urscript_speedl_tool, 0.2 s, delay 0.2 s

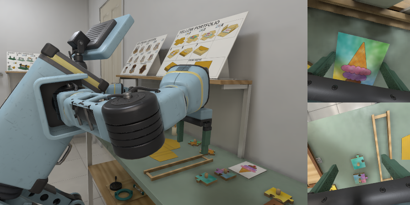R 127 218 572, 0 100 0, -53 0 85, 102. L -163 343 1440, 0 100 0, -50 0 86, 104. Base. Camera 355, 0 15 99, 100 -3 0

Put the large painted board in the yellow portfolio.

speedl(in_tool([-0.069, -0.022, 0.047, 0.03, -0.08, 0.00]), a=5) # right
rq_move(18) # right
speedl(in_tool([0.005, -0.021, -0.045, -0.03, -0.08, 0.00]), a=5) # left
rq_move(35) # left
set_base([0.000, 0.000, 0.00])
